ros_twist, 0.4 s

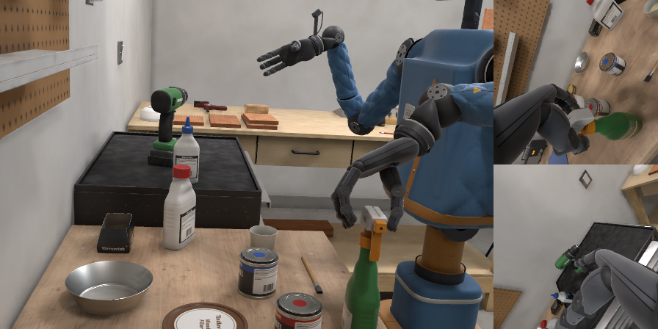R 420 -366 411, 56 81 -18, 70 -58 -43, 96, tips 17 -13 122, 29 106 124, 6 107 125, -18 107 121. L 392 469 202, 7 45 -89, -99 15 0, 52, tips 17 -13 123, 27 -81 124, 6 -81 124, -16 -81 121. Camera 688 1230 479, -12 -96 -25, -99 11 7

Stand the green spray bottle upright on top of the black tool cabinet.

right_twist: {linear: {x: 0.000, y: 0.000, z: 0.000}, angular: {x: 0.00, y: 0.00, z: 0.00}}
right_gripper: {position: 0.096}
right_thumb: {thumb_x: 0.000, thumb_y: 0.000, thumb_z: 0.000}
right_index: {index_x: 0.000, index_y: 0.000, index_z: 0.000}
right_middle: {middle_x: 0.000, middle_y: 0.000, middle_z: 0.000}
right_ring: {ring_x: 0.000, ring_y: 0.000, ring_z: 0.000}
left_twist: {linear: {x: 0.000, y: 0.005, z: 0.000}, angular: {x: 0.00, y: 0.00, z: 0.00}}
left_gripper: {position: 0.039}
left_thumb: {thumb_x: 0.000, thumb_y: -0.015, thumb_z: 0.000}
left_index: {index_x: -0.001, index_y: 0.016, index_z: 0.000}
left_middle: {middle_x: 0.000, middle_y: 0.019, middle_z: 0.001}
left_ring: {ring_x: 0.002, ring_y: 0.019, ring_z: 0.000}
